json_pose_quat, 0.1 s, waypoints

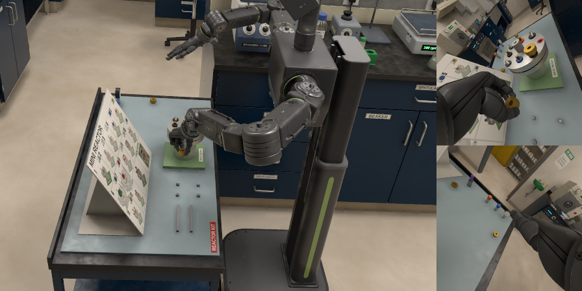R 408 -370 209, 0 -1 -100, 100 1 0, 23, tips 46 87 62, 23 120 82, 4 126 90, -15 122 82, -33 103 72. L 422 148 149, -1 1 -100, -57 82 1, 18, tips 12 -23 104, 20 -52 106, 4 -54 105, -8 -35 47, -18 -35 43. Base. Camera 452 1534 1146, -8 -82 -57, -100 4 8
{"right": {"position": [0.408, -0.370, 0.209], "rotation": [0.004, 0.705, 0.709, -0.003], "gripper": 0.023, "thumb": [0.046, 0.087, 0.062], "index": [0.023, 0.120, 0.082], "middle": [0.004, 0.126, 0.090], "ring": [-0.015, 0.122, 0.082], "little": [-0.033, 0.103, 0.072]}, "left": {"position": [0.422, 0.148, 0.149], "rotation": [0.001, 0.298, -0.955, -0.006], "gripper": 0.018, "thumb": [0.012, -0.023, 0.104], "index": [0.020, -0.052, 0.106], "middle": [0.004, -0.054, 0.105], "ring": [-0.008, -0.035, 0.047], "little": [-0.018, -0.035, 0.043]}, "base": [0.000, 0.000, 0.000]}

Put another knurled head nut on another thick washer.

{"right": {"position": [0.407, -0.370, 0.209], "rotation": [0.001, 0.705, 0.709, -0.003], "middle": [0.004, 0.129, 0.085], "little": [-0.034, 0.102, 0.072]}, "left": {"position": [0.449, 0.067, 0.189], "rotation": [0.000, 0.461, -0.887, 0.000], "gripper": 0.004, "thumb": [0.014, -0.042, 0.098], "index": [0.018, -0.042, 0.103], "middle": [0.005, -0.046, 0.102], "little": [-0.018, -0.034, 0.044]}, "base": [0.000, 0.000, -0.001]}
